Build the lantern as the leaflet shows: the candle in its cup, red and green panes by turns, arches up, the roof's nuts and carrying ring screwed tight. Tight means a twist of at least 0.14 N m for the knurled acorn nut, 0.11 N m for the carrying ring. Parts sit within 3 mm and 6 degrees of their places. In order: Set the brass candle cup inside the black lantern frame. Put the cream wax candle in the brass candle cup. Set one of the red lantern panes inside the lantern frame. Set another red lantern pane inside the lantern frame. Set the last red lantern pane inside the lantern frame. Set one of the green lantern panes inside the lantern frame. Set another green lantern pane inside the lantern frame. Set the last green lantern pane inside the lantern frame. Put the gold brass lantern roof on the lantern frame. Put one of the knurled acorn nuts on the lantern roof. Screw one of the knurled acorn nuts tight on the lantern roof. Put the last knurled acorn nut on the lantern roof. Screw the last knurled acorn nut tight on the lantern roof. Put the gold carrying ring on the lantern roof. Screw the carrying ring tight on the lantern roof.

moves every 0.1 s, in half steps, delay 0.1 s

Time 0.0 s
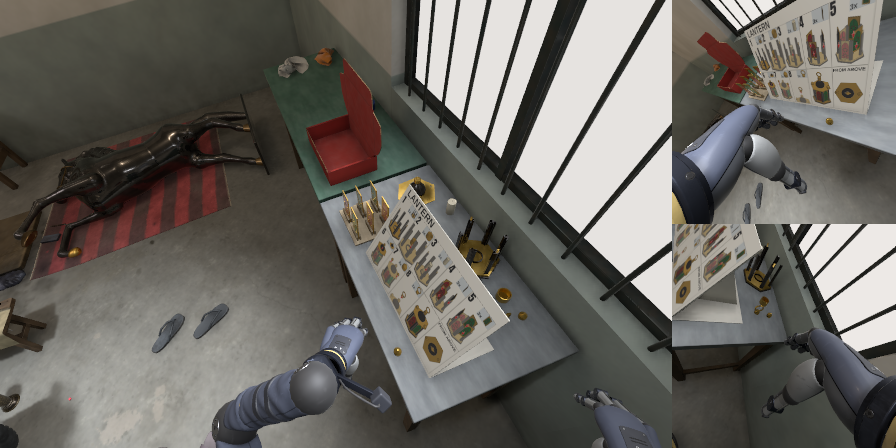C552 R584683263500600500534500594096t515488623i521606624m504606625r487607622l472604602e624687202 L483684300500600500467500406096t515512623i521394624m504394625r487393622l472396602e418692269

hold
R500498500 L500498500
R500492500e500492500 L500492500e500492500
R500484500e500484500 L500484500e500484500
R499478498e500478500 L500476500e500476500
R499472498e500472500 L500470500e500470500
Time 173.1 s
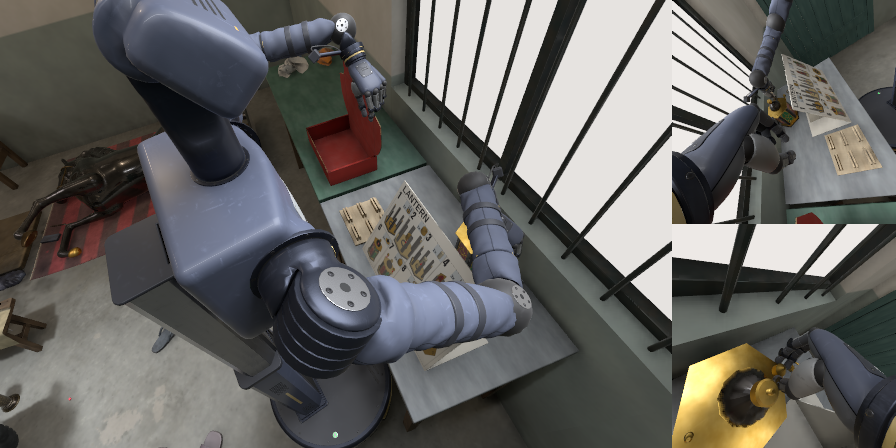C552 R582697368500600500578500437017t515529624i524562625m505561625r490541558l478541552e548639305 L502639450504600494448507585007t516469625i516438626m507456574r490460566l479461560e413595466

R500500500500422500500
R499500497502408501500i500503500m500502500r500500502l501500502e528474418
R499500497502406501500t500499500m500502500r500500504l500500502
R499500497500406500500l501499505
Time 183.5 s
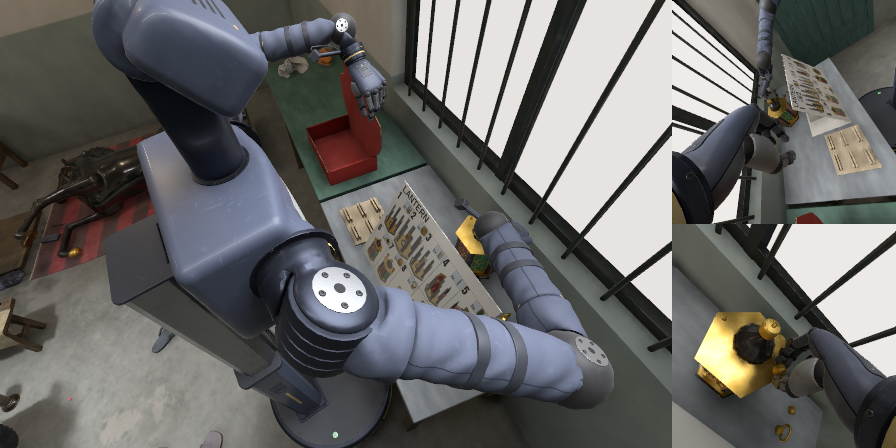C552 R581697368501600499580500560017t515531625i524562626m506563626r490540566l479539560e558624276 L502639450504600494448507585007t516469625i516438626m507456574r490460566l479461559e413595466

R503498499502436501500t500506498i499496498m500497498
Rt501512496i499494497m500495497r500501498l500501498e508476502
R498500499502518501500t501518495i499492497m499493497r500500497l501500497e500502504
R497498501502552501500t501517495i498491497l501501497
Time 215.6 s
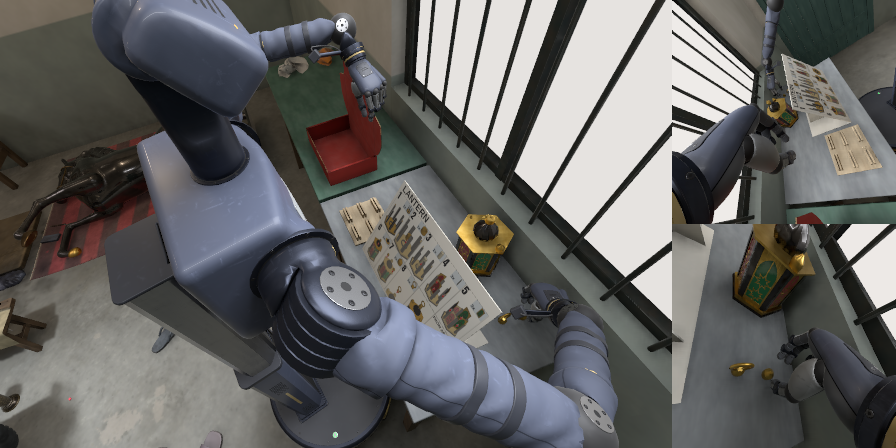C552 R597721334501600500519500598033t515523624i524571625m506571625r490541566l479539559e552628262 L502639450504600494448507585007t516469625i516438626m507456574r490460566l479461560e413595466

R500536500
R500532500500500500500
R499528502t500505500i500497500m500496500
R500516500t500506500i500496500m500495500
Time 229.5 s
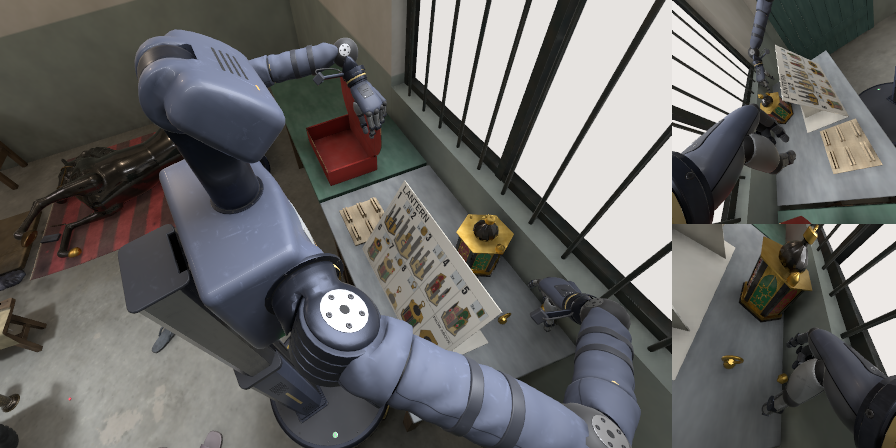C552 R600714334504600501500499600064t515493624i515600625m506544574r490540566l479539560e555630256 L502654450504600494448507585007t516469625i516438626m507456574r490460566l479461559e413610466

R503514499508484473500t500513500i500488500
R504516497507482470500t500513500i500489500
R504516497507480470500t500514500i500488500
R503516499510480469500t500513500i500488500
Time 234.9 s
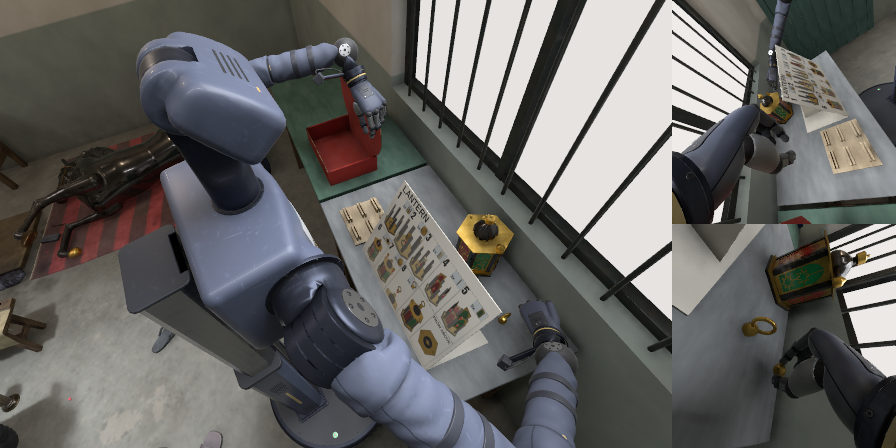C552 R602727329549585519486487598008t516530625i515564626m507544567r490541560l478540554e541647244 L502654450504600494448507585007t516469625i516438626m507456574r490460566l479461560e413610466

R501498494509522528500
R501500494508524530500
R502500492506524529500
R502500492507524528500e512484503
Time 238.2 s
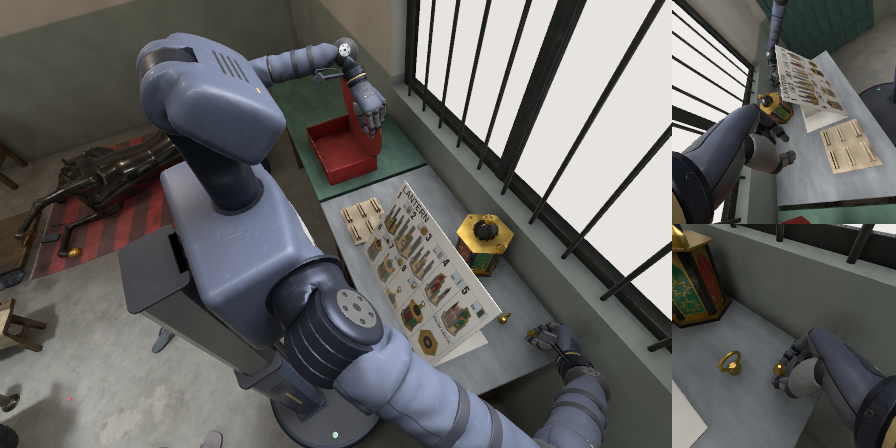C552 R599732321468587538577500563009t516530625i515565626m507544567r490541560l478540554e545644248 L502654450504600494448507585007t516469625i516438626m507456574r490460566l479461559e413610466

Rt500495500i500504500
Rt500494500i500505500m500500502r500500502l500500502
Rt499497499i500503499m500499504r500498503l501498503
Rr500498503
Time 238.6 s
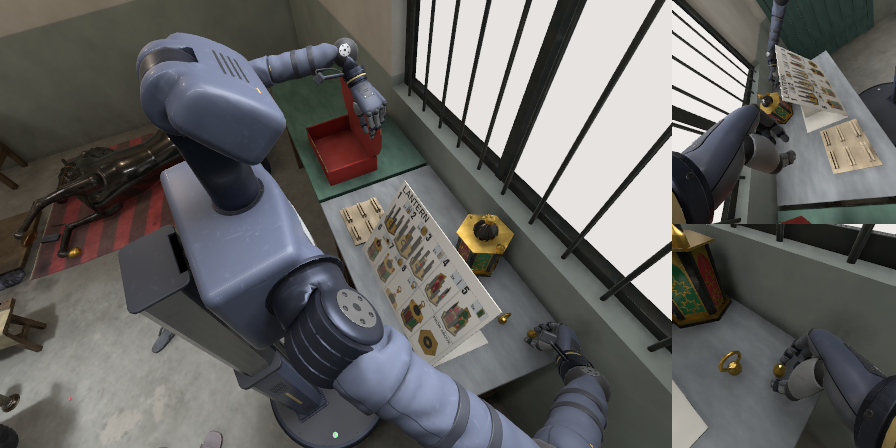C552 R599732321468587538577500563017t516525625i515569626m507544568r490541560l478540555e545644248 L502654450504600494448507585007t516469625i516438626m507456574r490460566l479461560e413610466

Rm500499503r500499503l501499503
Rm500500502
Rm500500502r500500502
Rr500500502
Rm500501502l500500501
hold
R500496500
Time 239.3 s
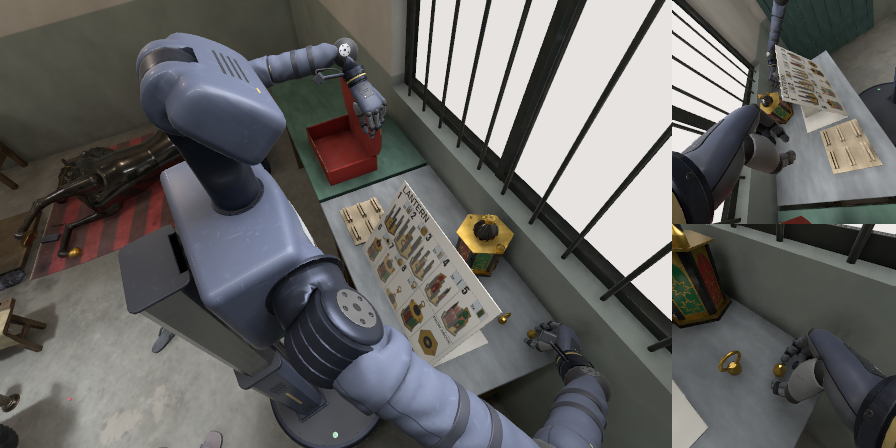C552 R599732321468587538577500563018t515524624i515571625m507543573r490540566l479539559e545644248 L502654450504600494448507585007t516469625i516438626m507456574r490460566l479461560e413610466

R500482500
R501468498
R501468498498492495500
R499476502494484489500
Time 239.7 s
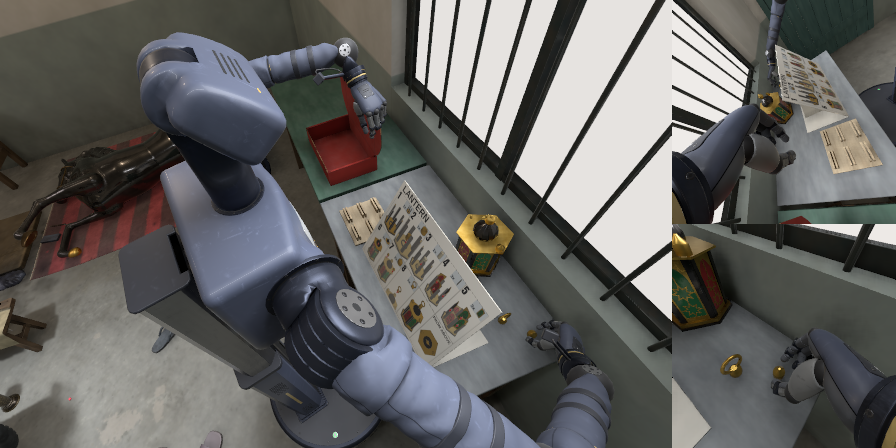C552 R599728320469587538577500563019t515524624i515571625m507544574r490540566l479539560e545642246 L502654450504600494448507585007t516469625i516438626m507456574r490460566l479461560e413610466

R498484504490478484500
R499488506489474481500
R497490505487470481500
R497490505487470481500
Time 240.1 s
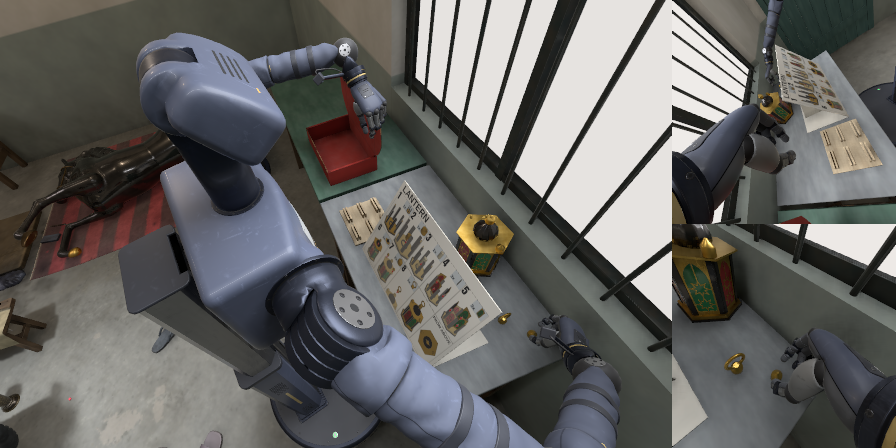C552 R599725321472591530569497572019t515524624i515571625m507544574r490540566l479539560e547638246 L502654450504600494448507585007t516469625i516438626m507456574r490460566l479461560e413610466

R496490505487472481500
R496492505488472479500
R498492504488472479500
R496494505487472481500
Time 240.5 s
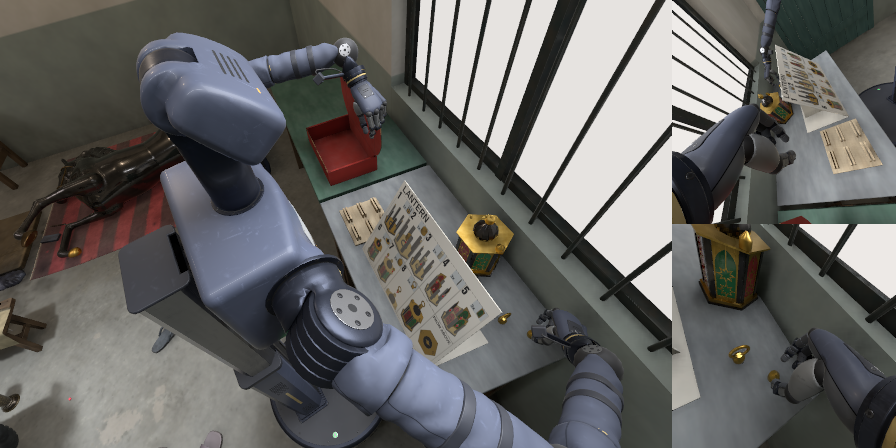C552 R599723321481597516551496586019t515524624i515571625m507544574r490540566l479539560e548636246 L502654450504600494448507585007t516469625i516438626m507456574r490460566l479461560e413610466

R496494505489472481500
R496492503489472481500
R497494501492478485500
R499494502494486490500e505486503
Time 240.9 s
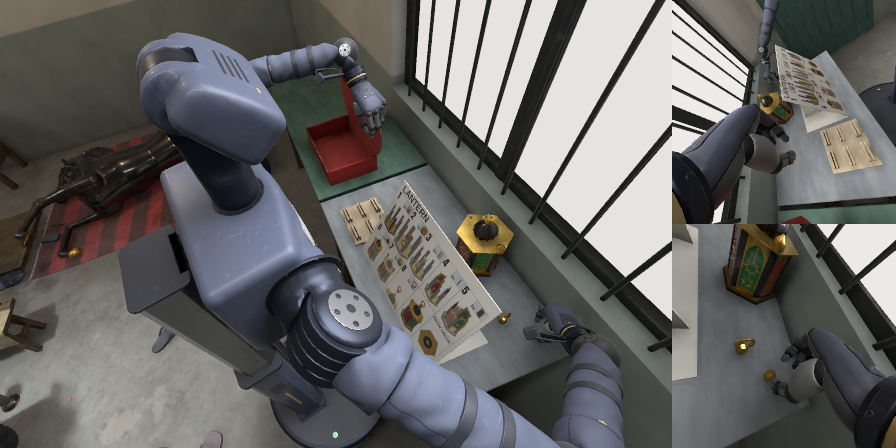C552 R599721322495600503529498596019t515524624i515571625m507544574r490540566l479539560e549634247 L502654450504600494448507585007t516469625i516438626m507456574r490460566l479461560e413610466

R499498502495492496500
hold
R498502499
hold
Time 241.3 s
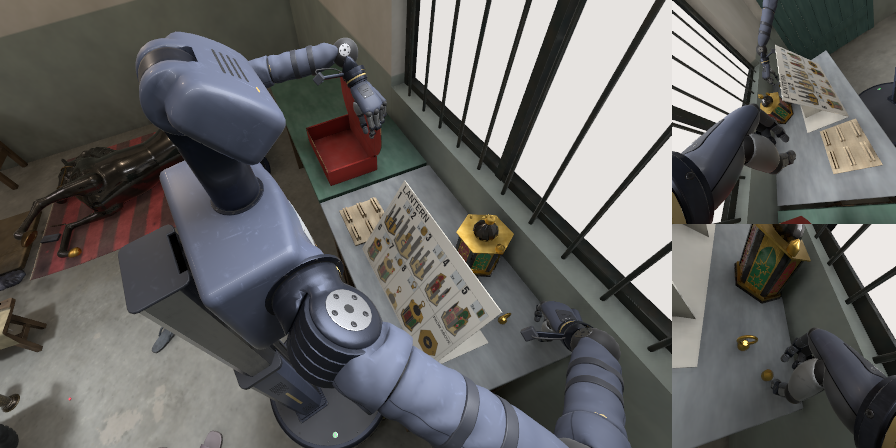C552 R599721322500600500522500598019t515524624i515571625m507544574r490540566l479539560e550632247 L502654450504600494448507585007t516469625i516438626m507456574r490460566l479461560e413610466

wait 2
Rt500499501i500501501
Rt500491502i501510502m499501510
Rt500479502i501521502m498512533
Rt500471499i505528499m497542547
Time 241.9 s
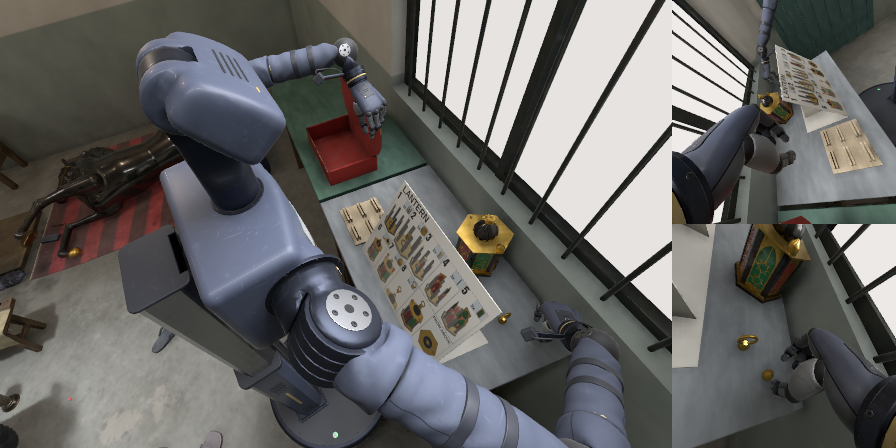C552 R598721322500600500522500598023t515521625i515574627m506543577r490540566l479539560e550632247 L502654450504600494448507585007t516469625i516438626m507456574r490460566l479461560e413610466

Rt500474497i504522497m498556538
Ri507513497m502548516
Rm503526501
Rm502510499
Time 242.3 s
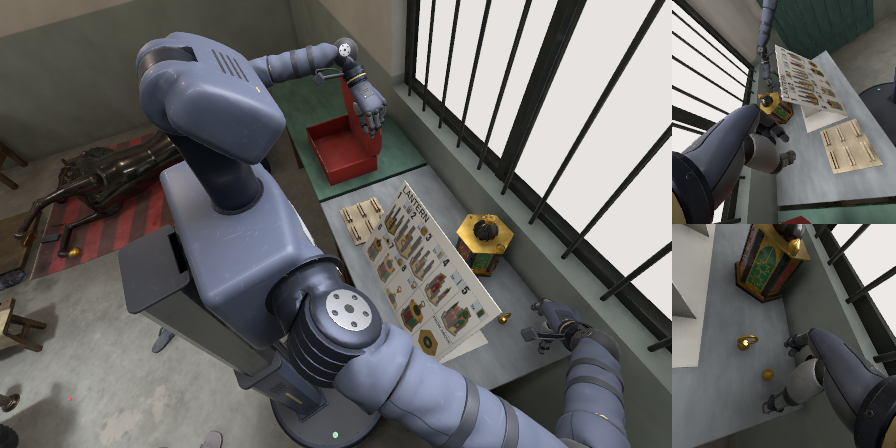C552 R598721322500600500522500598095t515490624i521603625m504597626r490540566l479539560e550632247 L502654450504600494448507585007t516469625i516438626m507456574r490460566l479461560e413610466

hold
hold
R500508500t500512501i500492501m500491500
R500518500t500516501i500488501m500488500
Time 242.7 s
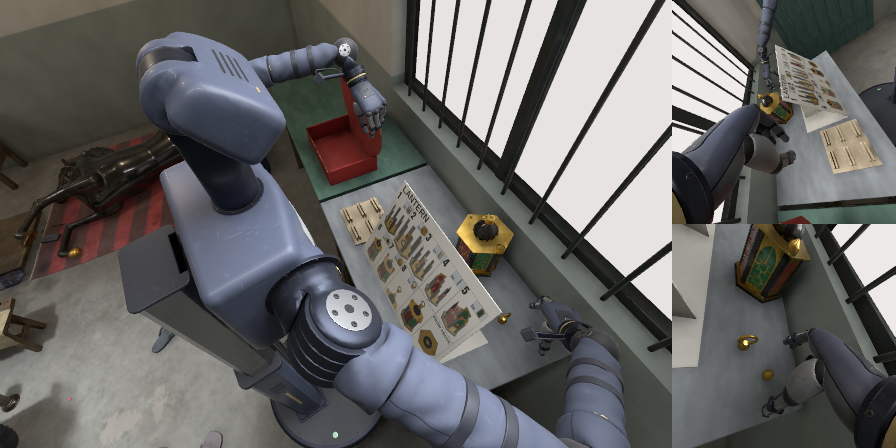C552 R599721322500600500522500598096t515489623i524605625m506606625r490540566l479539560e550632247 L502654450504600494448507585007t516469625i516438626m507456574r490460566l479461560e413610466

R498524499t500514501i500487500m500488500
R498524499t500512500i500490500m500488500
R498524499t500513500i500489500m500488500
R498526499t500513500i500488500m500488500
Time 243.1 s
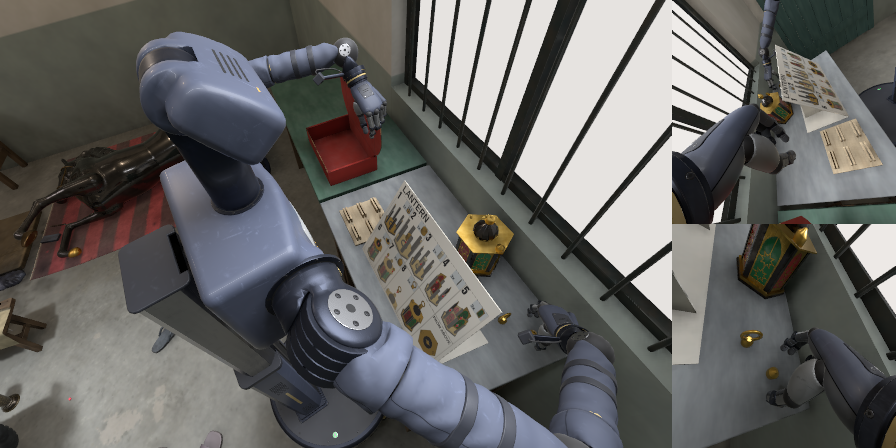C552 R598726322500600500522500598067t515508625i524589626m506590625r490540566l479539560e550635249 L502654450504600494448507585007t516469625i516438626m507456574r490460566l479461559e413610466

R499526502t500511500i500489500m500488500
R499526502t500502500i500495500m500495500
R500516500t500502500i500495500m500495500
Rt500502500i500495500m500495500
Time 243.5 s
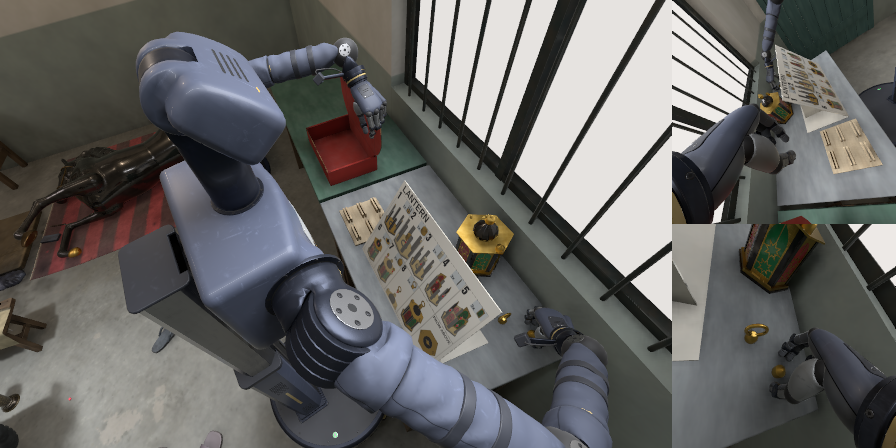C552 R598731322500600500522500598044t515518625i524577626m506578625r490540566l479539560e549639251 L502654450504600494448507585007t516469625i516438626m507456574r490460566l479461560e413610466

R500500500t500503500i500494500m500495500
R500500500t500504500i500494500m500495500
Rt500505500i500494500m500495500
Rt500505500i500494500m500495500
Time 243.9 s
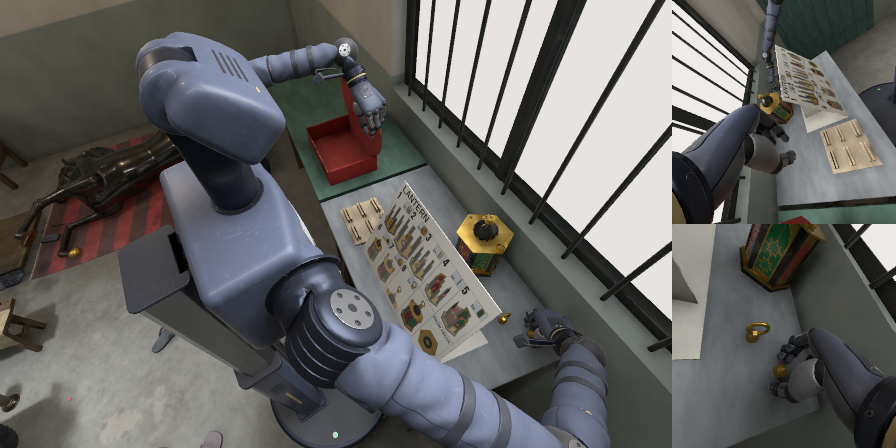C552 R598732322500600500522500598034t515522625i524570626m506571625r490540566l479539560e549639251 L502654450504600494448507585007t516469625i516438626m507456574r490460566l479461560e413610466

Rt500505500i500494500m500495500
Rt500505500i500494500m500495500
Rt500505500i500494500m500495500
Rt500505500i500494500m500495500
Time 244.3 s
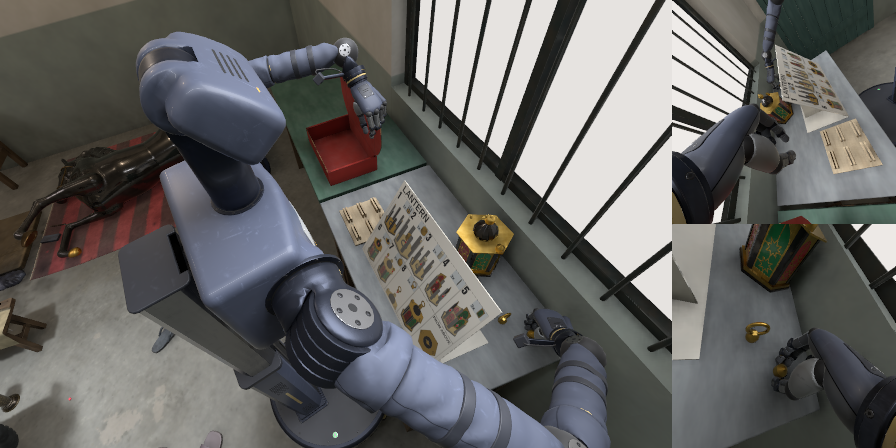C552 R598732322500600500522500598021t515528625i524562626m506565626r490540566l479539560e549639251 L502654450504600494448507585007t516469625i516438626m507456574r490460566l479461560e413610466

Rt500505500i500494500m500495500
Rt500501500i500499500m500494500
Rt500506499i499496499m500498499
Rt501512496i499494497m500496497r500501498l500501498
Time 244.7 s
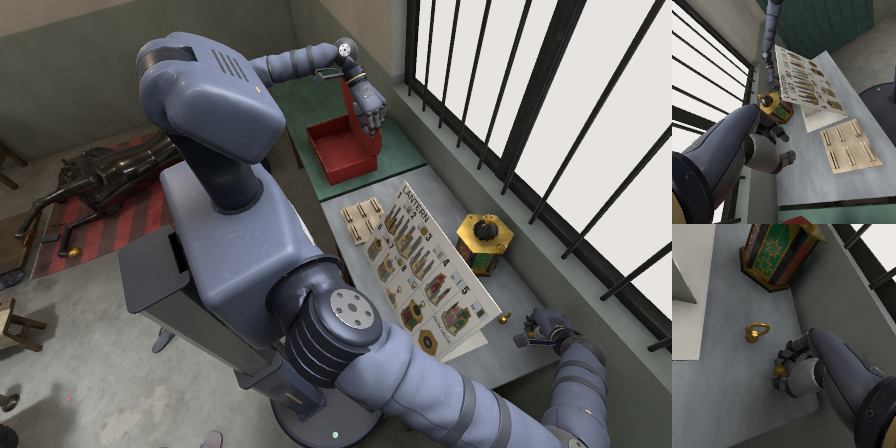C552 R598732322500600500522500598016t515529625i524559626m506561626r490540566l479539560e549639251 L502654450504600494448507585007t516469625i516438626m507456574r490460566l479461559e413610466

R500498500t501517495i498492497m500495497r500500497l501500497
R500488500t501513496i499494498m500495498r500500497l501500497
R501476498r500500497l501500497
R501464498i499493498r500500497
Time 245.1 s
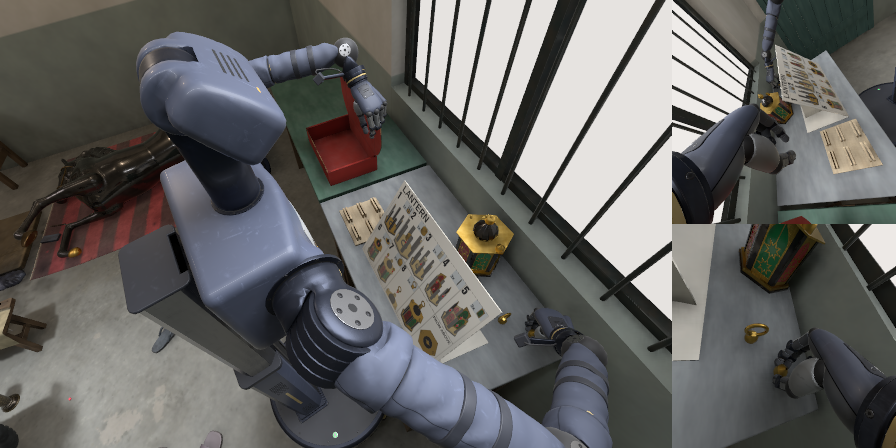C552 R598730322500600500522500598013t515531624i524558626m506562626r490540563l479539557e549639251 L502654450504600494448507585007t516469625i516438626m507456574r490460566l479461559e413610466

R500456500m500493497r500500497l500500498
R499458502t501512497r500500497l500500498
R500468500l500500498e502476490
Rt501513496m499493497r500501497l500501498
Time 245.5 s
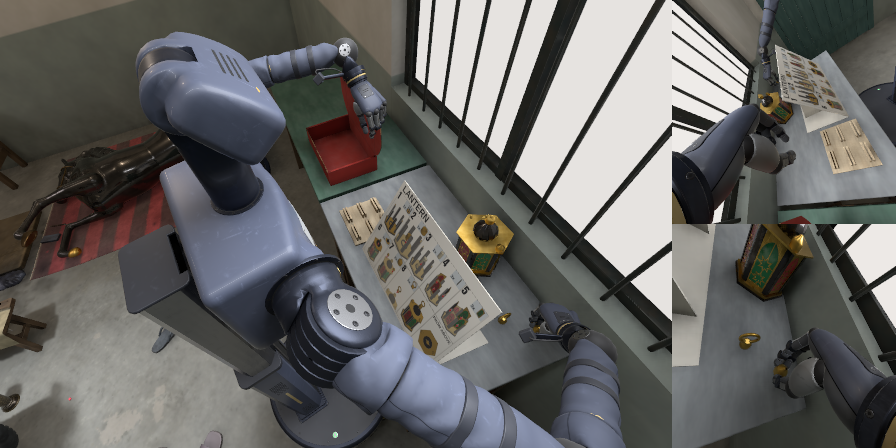C552 R598723322500600500522500598013t515531624i525558626m507561625r490540560l479539554e550634248 L502654450504600494448507585007t516469625i516438626m507456574r490460566l479461560e413610466

R500494500t502514496
Rl500501499
Rr499501499l500501499
R500494500t501515496i498493498
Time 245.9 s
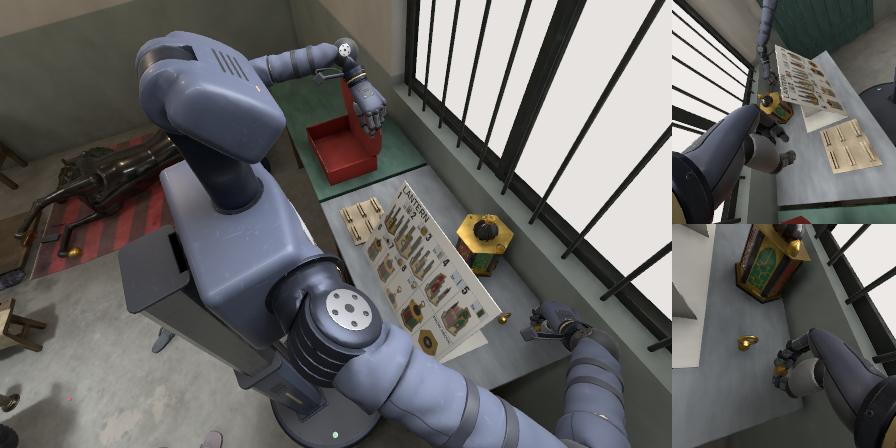C552 R598720322500600500522500598013t515532625i525557626m506561625r490541557l479540552e550632247 L502654450504600494448507585007t516469625i516438626m507456574r490460566l479461560e413610466

R499474502t501515495i498493497r500502499l500501499
R498450504i498492497m500492497
R498422508
R494406517498498499500t501515495
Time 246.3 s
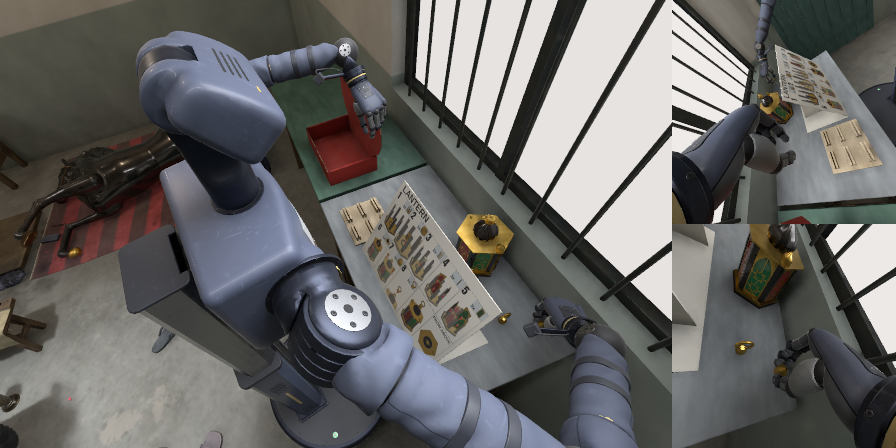C552 R598715322500600500522500598012t515532624i524557626m506561625r490542556l478541551e550629245 L502654450504600494448507585007t516469625i516438626m507456574r490460566l479461560e413610466

R490400535498496499500t501516495m500492496
R484406552498496499500e513462506
R478418569
R471430579497498501500
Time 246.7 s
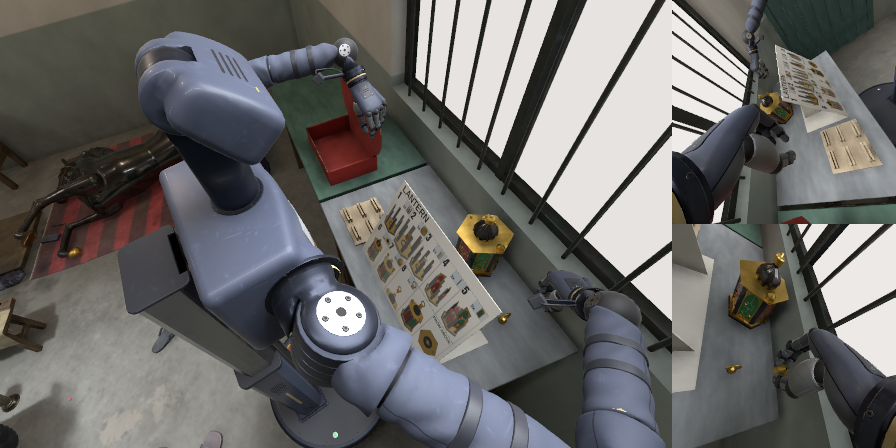C552 R596693331501600499520501598012t515532624i524557626m506561625r490543556l478542551e551621243 L502654450504600494448507585007t516469625i516438626m507456574r490460566l479461560e413610466

R468438587497496501500
R468440587498496499500
R470442588498496499500
R471446590e529480565
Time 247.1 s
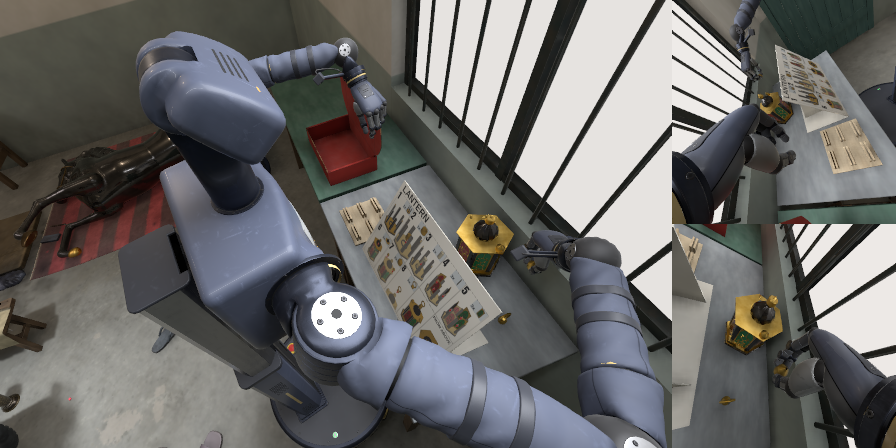C552 R589680349501600497518503598012t515532624i524557626m506561625r490543556l478542551e556618252 L502654450504600494448507585007t516469625i516438626m507456574r490460566l479461560e413610466

R467454593498498499500e528482573
R466464597498498499500e525484578
R463480602498498499500
R463492602498498499500
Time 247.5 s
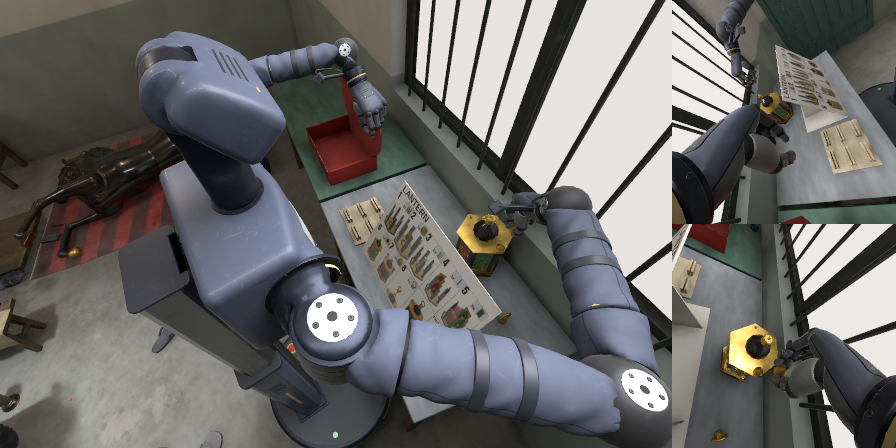C552 R582671369502600496516504599012t515532624i524557625m506561625r490543556l478542551e562614267 L502654450504600494448507585007t516469625i516438626m507456574r490460566l479461560e413610466

R462496604500496500500
R465508598
R469532589501498498500e498514590
R474558574e493522576
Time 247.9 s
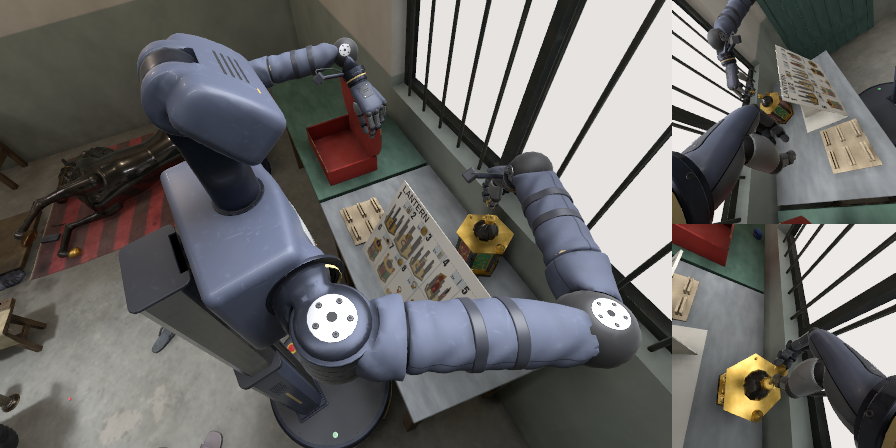C552 R575672391501600495514505599012t515532624i524557625m506561625r490543556l478542551e565615287 L502654450504600494448507585007t516469625i516438626m507456574r490460566l479461560e413611466

R482580542
R489590515500500500500
R496576503
R500554500
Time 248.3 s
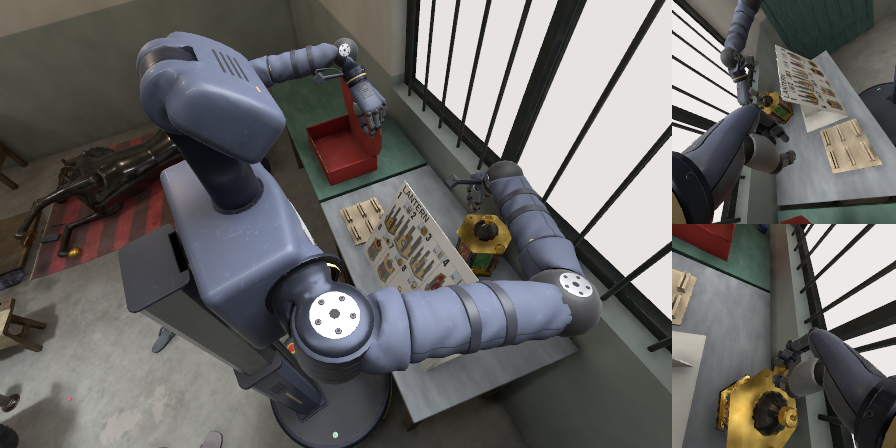C552 R571688399502600494514505599012t515532624i524557625m506561625r490543556l478542551e563622299 L502654451504600494448507585007t516469625i516438626m507456574r490460566l479461560e413610466

R501526498
hold
hold
hold
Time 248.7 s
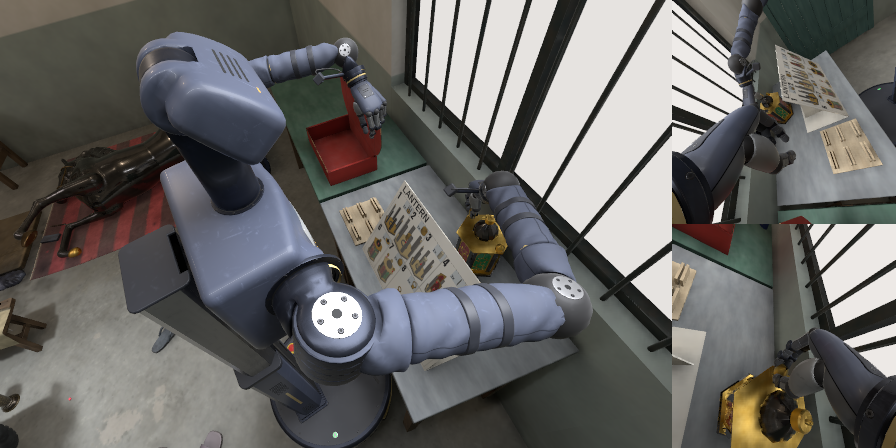C552 R571693399502600495514505599012t515532624i524557625m506561625r490543556l478542551e562626300 L502654450504600494448507585007t516469625i516438626m507456574r490460566l479461560e413610466

R500500500
R500508500
R500516500498500499500
R501520498
R500516500
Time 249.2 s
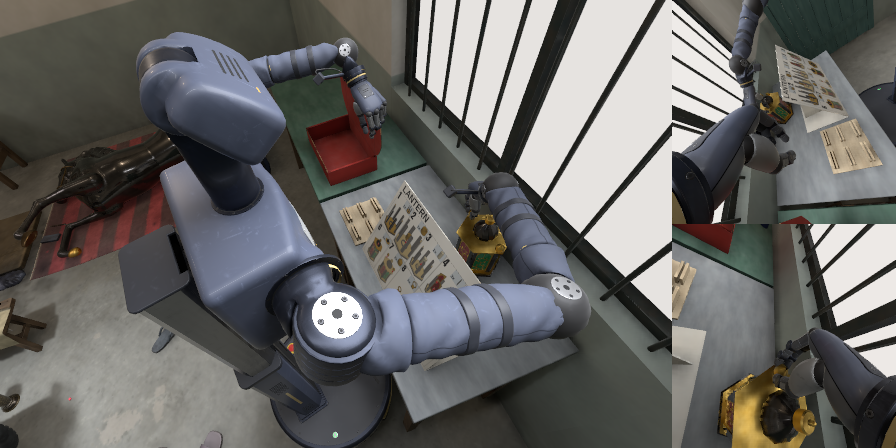C552 R571695399502600494514505599012t515532624i524557625m506561625r490543556l478542551e562627300 L502654450504600494448507585007t516469625i516438626m507456574r490460566l479461559e413610466

R501514498
hold
hold
R501500498
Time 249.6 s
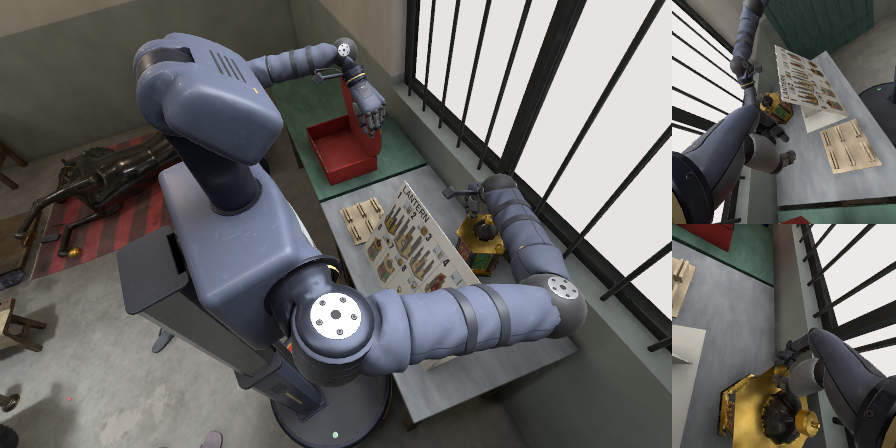C552 R571695399503600495514505599012t515532624i524556625m506561625r490543556l478542551e561627301 L501653450504600494448507585007t516469625i516438626m507456574r490460566l479461560e413610466

R501488498
R501488498
R501490498
hold
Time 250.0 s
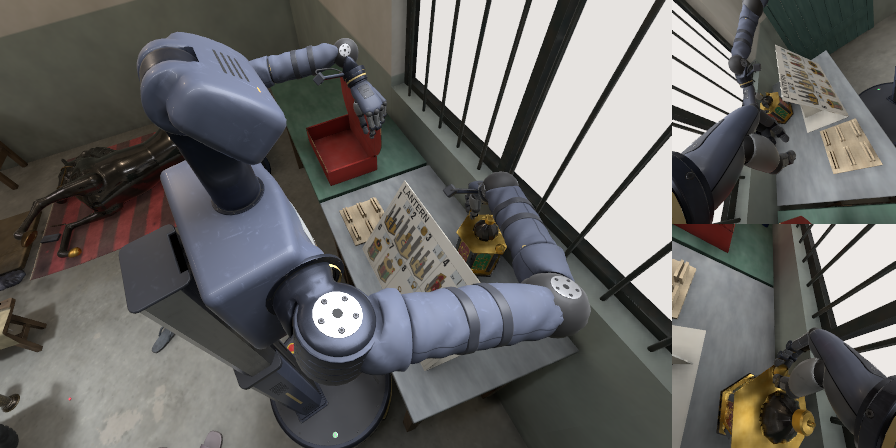C552 R571694399502600494514506599012t515532624i524556625m506561625r490543556l478542551e562626300 L502654451504600494448507585007t516469625i516438626m507456574r490460566l479461559e413610466

hold
R500500500
hold
hold
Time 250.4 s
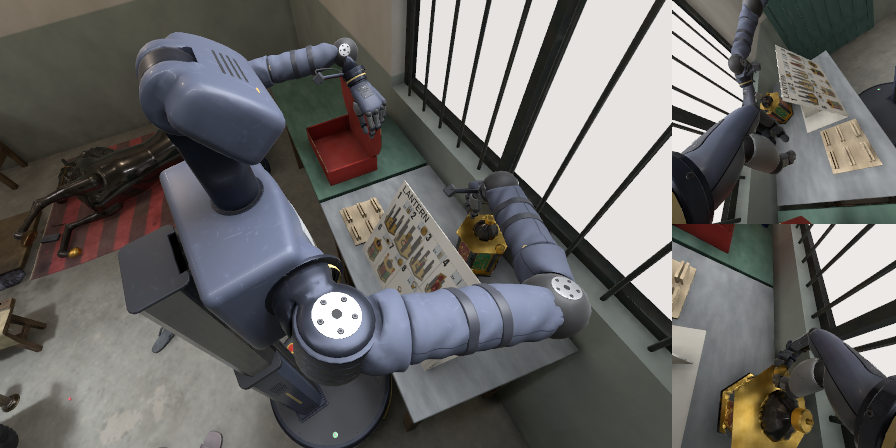C552 R571694399502600494514506599012t515532624i524556625m506561625r490543556l478542551e562626300 L502654450504600494448507585007t516469625i516438626m507456574r490460566l479461560e413610466

hold
R498508499
R497516501e498502504
R497520501e498502504
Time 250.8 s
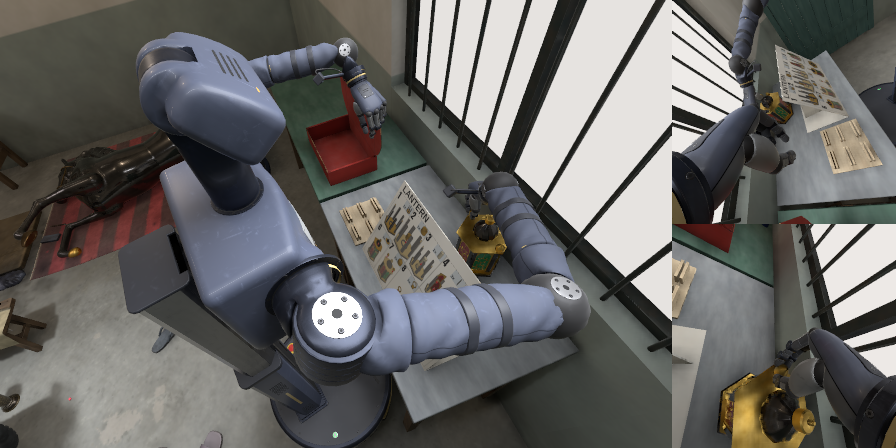C552 R571695399502600494514506599012t515532624i524556625m506561625r490543556l478542551e562627300 L502654450504600494448507585007t516469625i516438626m507456574r490460566l479461560e413610466

R500516500
R502512501
R502504501
hold
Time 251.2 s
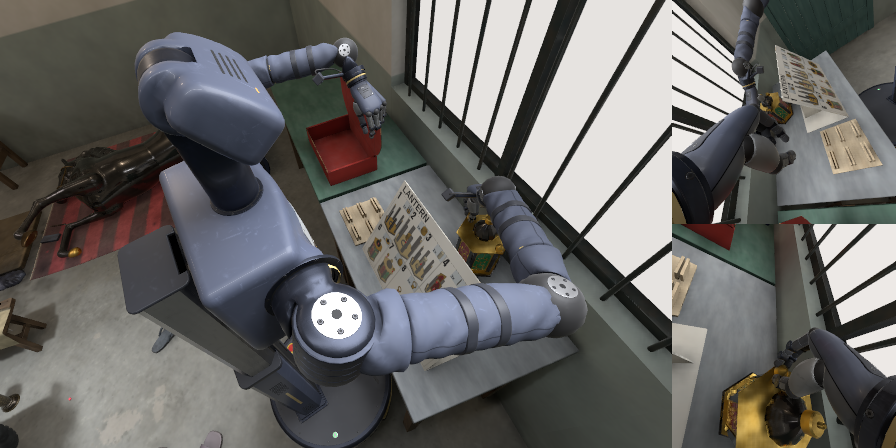C552 R571697399502600494514505599012t516531625i524555625m506560624r490543556l478542551e561627301 L502654450504600494449507585007t516469625i516438626m507456574r490460566l479461560e413610466

hold
R502504501501530498500e497512496
R502504501500562496500
R504504502502578496500
R504504502503590495500
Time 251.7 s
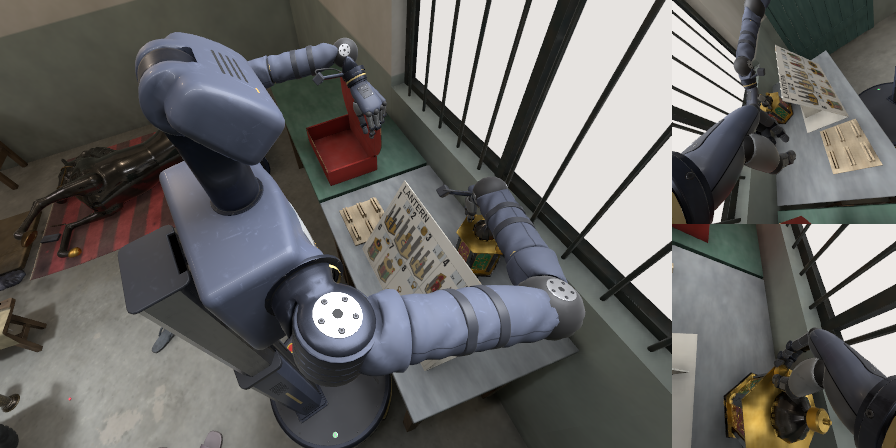C552 R571697399502600494534505594012t515531624i524555625m506561624r490543556l478542551e561629301 L502654450504600494448507585007t516469625i516438626m507456574r490460566l479461560e413610466

R504504502501600494500i498495499m500493498
R504504500502608492500e472528569
R504504500502614492500
R504504500502616492500
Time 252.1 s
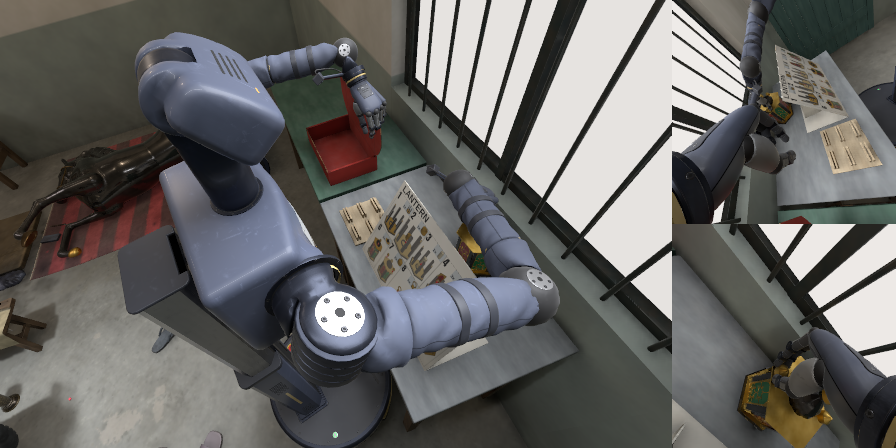C552 R571697399502600494587501549012t515531624i524556626m507561625r490543556l478542551e557635310 L502654450504600494448507585007t516469625i516438626m507456574r490460566l479461559e413610466

R503504499502610492500e447518590
R502504496500572496500
R499504497499528497500t502513496i499496498m499493497
R500502496500502500500t501505499i500498499m500497499
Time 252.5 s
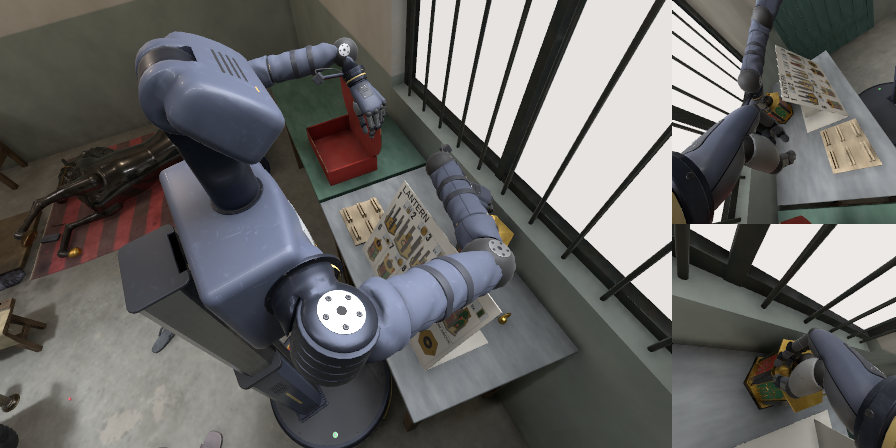C552 R572697399502600495598497480012t514532624i523556626m507562625r490543556l478542551e548639326 L502654451504600494448507585007t516469625i516438626m507456574r490460566l479461559e413610466

R501500494500492500500t500499500i500501500m500500499
R502500496499490502500t500497500i500502500m500501500
R501500498497484501500t499497500i499503500m500503500
R501500498498454504500t500496500i500504500m500504500
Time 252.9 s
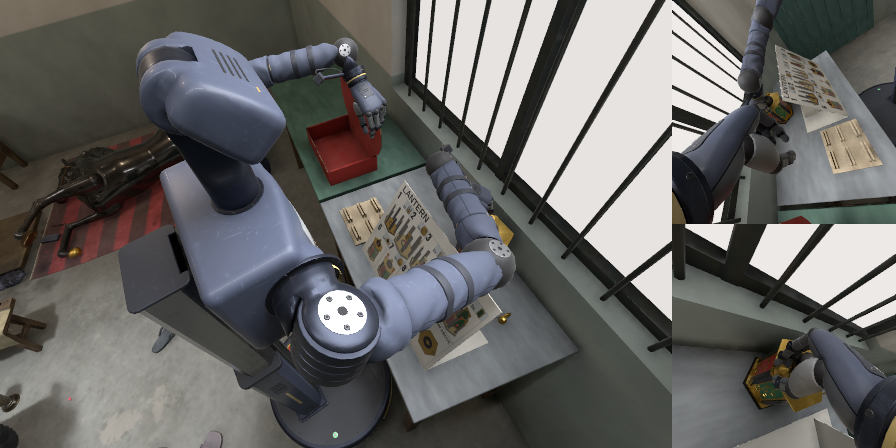C552 R572697399502600495598497483015t515530625i524557626m507563625r490543556l478542551e548639326 L502654450504600494448507585007t516469625i516438626m507456574r490460566l479461560e413610466

R501500498498418504500t500495500i500511500m500506500r500498503l500499501e542482429
R501500498499398506500t500498500i500509500m500503500r500498506l501498505
R499500497498392508500t500506500i500496500m500496500r500498509l501498509
R498500499498392508500i500494500m500495500e531472429
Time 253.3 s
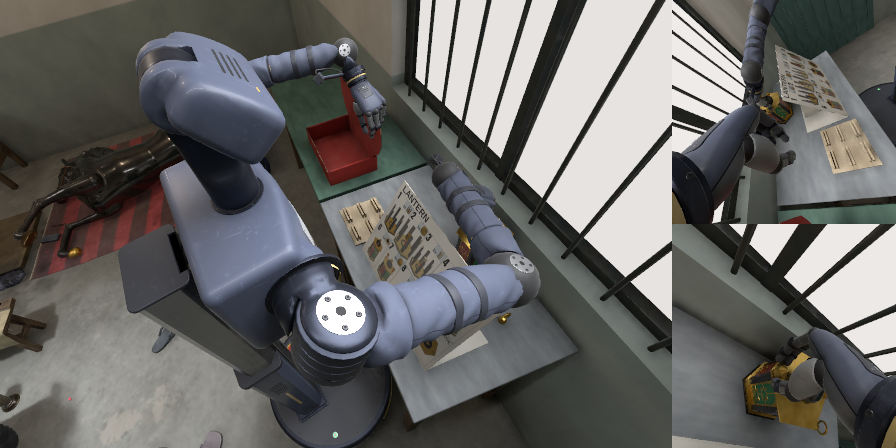C552 R572698399503600494594500533028t515525625i523567626m507568625r490541559l478540553e555636314 L502654450504600494448507585007t516469625i516438626m507456574r490460566l479461560e413610466

R498498499499394506500t500507500i500493500m500495500l500500504
R498498499499404506500t500500499i500493500m500495500e519466460
R501498498499416506500m500495500e513468482
R503498499500430504500t500505499i500497499m500499500e509468495
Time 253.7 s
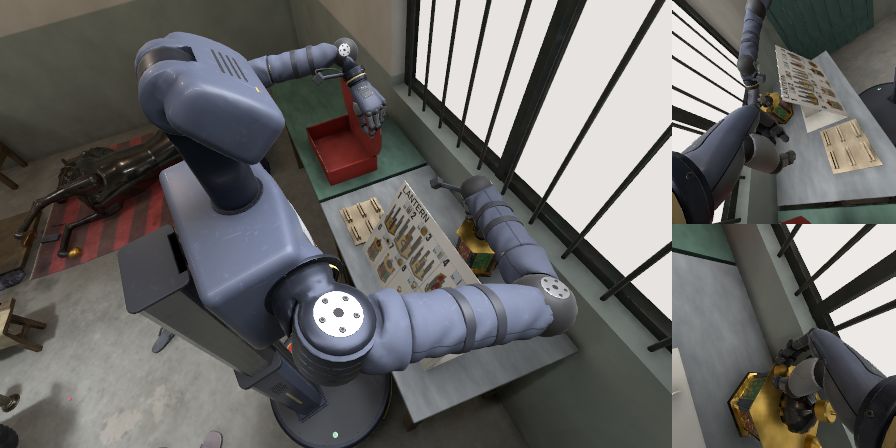C552 R571698399502600493545505589016t516530625i524560626m507562625r490540566l479539560e560630302 L502654450504600494448507585007t516469625i516438626m507456574r490460566l479461560e413610466

R501498498501458503500t500513497i499497497m500498498r500500499l500500498
R500498500502492501500t501519495i498494496m499496497r500500497
R500498500503528499500t501519495i498492497m499494497l501500497
R499498502502554496500t500515496m500495498r500500497
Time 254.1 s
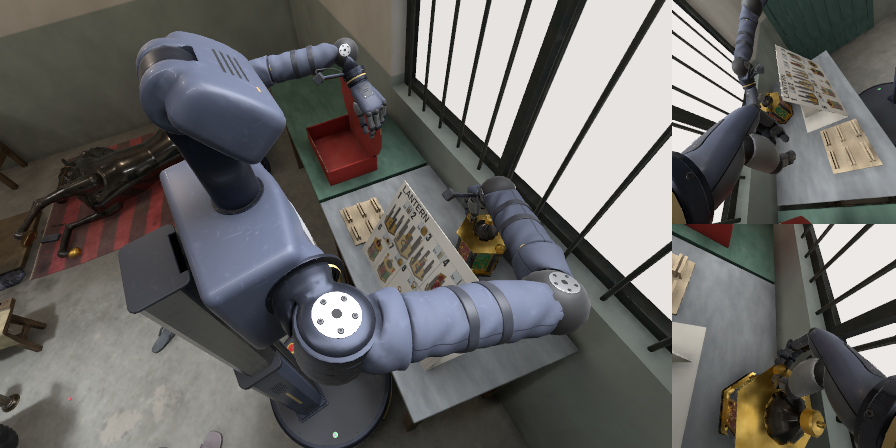C552 R571698399503600494516506599014t516531624i524560625m506561625r490540564l479539558e562626301 L502654450504600494448507585007t516469625i516438626m507456574r490460566l479461560e413610466

R501498503502568496500t501511497i499492498m500496499r500500497l501501497e497504512
R503500504503582495500t501512496i498492497m500495498
R503500504503596495500t502515495i498492497m500494497r500500497l500500498
R504498502503606493500t502517495i498492497r500500497l500500498e476526564
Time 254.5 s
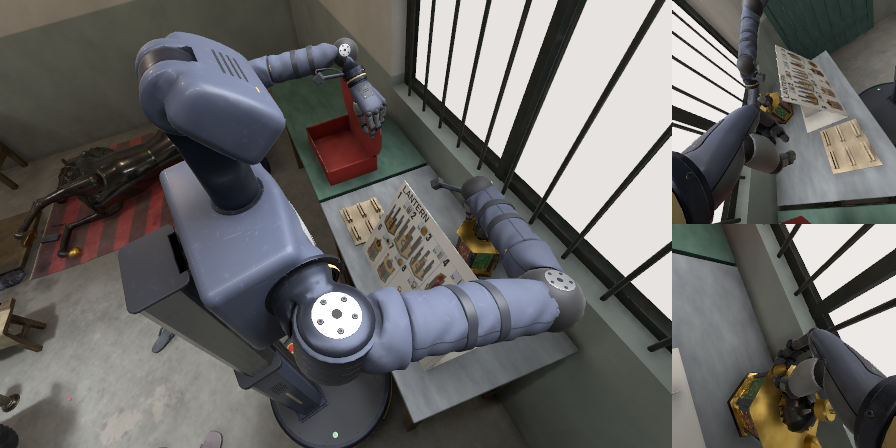C552 R571698399502600494559504580014t515531625i524559626m506561625r491540561l479540555e561627303 L502654450504600494448507585007t516469625i516438626m507456574r490460566l479461560e413610466

R504498502502612492500l500500498
R504498502502614492500r499501498l500501498e457522592
R504498502502612492500l500501498
R502498501501580494500
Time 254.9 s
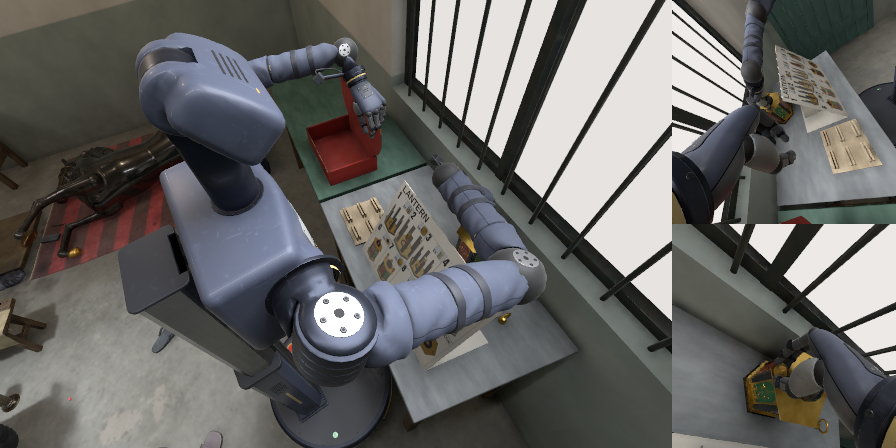C552 R572697399502600495599499513014t514531624i524558625m506561625r490540558l479540553e554633319 L502653450504600494448507585007t516469625i516438626m507456574r490460566l479461560e413610466

R500498500499536497500t504516495i499494498r500501499
R503498499498506499500t502507498i499497499m500497499
R503498499497492501500t501499500i500501500m500499500r500500501l500500501
R503498499499488502500t500498500i500502500m500501500r500499501
